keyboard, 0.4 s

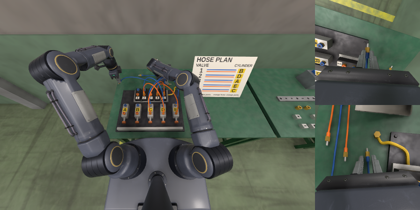R 82 676 611, 51 86 10, 20 0 -98, 22. L -282 582 541, 4 100 1, -20 0 98, 10. Base. Head 0 60. Camera 715, 0 87 50, 100 0 0

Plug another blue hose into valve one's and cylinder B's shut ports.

R> d4 f13 L> x10
